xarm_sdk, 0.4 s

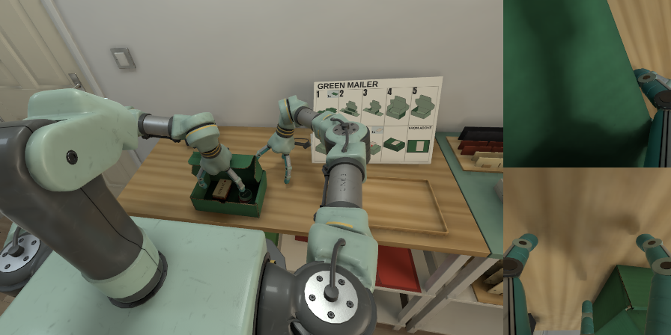R 621 -64 841, -8 24 -97, -93 33 16, 141, tips 0 -79 147, 68 39 147, -68 39 146. L 468 74 928, 26 -1 -96, 96 -2 26, 127, tips 0 72 147, 61 -36 147, -62 -36 147. Base. Camera -69 -185 1506, 70 21 -69, 19 -98 -11
right.set_servo_cartesian([620.5, -64.0, 840.6, 170.5, 11.6, -111.2])
right.set_gripper_position(844)
right.move_thumb(0.0, -79.0, 146.9)
right.move_index(68.0, 39.2, 146.7)
right.move_middle(-67.7, 39.2, 146.4)
left.set_servo_cartesian([468.5, 73.6, 928.5, 164.7, 0.1, 89.0])
left.set_gripper_position(758)
left.move_thumb(0.0, 71.9, 147.1)
left.move_index(61.4, -35.7, 147.0)
left.move_middle(-61.8, -35.6, 146.7)
base.move(0.0, 0.0, 0.0)

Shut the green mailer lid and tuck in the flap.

right.set_servo_cartesian([620.3, -63.8, 841.0, 170.6, 11.6, -111.2])
right.set_gripper_position(845)
right.move_thumb(0.0, -78.5, 146.5)
right.move_index(67.8, 39.2, 146.5)
right.move_middle(-68.0, 39.5, 146.2)
left.set_servo_cartesian([465.5, 74.2, 1002.7, 188.8, 0.2, 88.4])
left.set_gripper_position(749)
left.move_thumb(0.0, 69.6, 147.1)
left.move_index(62.5, -35.8, 146.9)
left.move_middle(-61.5, -35.6, 146.7)
base.move(-0.1, 0.0, 0.0)
